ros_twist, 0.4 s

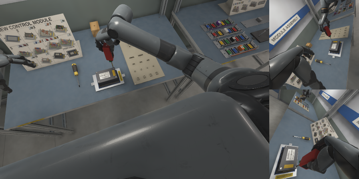R 598 -39 1129, 5 -2 -100, 56 83 1, 36, tips 18 19 124, 26 71 125, 6 73 124, -14 67 119. L 489 328 1221, 0 0 -100, -77 64 0, 96, tips 17 16 120, 29 -109 121, 6 -110 123, -18 -110 119. Base. Head -20 66. Camera 107 -21 1637, 38 -14 -92, -35 -94 0

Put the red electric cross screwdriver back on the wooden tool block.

right_twist: {linear: {x: -0.004, y: 0.000, z: 0.008}, angular: {x: -0.01, y: 0.00, z: 0.50}}
right_gripper: {position: 0.021}
right_thumb: {thumb_x: 0.000, thumb_y: -0.001, thumb_z: 0.003}
right_index: {index_x: -0.002, index_y: -0.005, index_z: -0.001}
right_middle: {middle_x: 0.000, middle_y: 0.000, middle_z: 0.000}
right_ring: {ring_x: 0.000, ring_y: 0.000, ring_z: 0.000}
left_twist: {linear: {x: 0.000, y: 0.000, z: 0.000}, angular: {x: 0.00, y: 0.00, z: 0.00}}
left_gripper: {position: 0.096}
left_thumb: {thumb_x: 0.000, thumb_y: 0.000, thumb_z: 0.000}
left_index: {index_x: 0.000, index_y: 0.000, index_z: 0.000}
left_middle: {middle_x: 0.000, middle_y: 0.000, middle_z: 0.000}
left_ring: {ring_x: 0.000, ring_y: 0.000, ring_z: 0.000}
cmd_vel: {linear: {x: 0.000, y: 0.000}, angular: {z: 0.000}}
head: {pan: 0.00, tilt: 0.00}
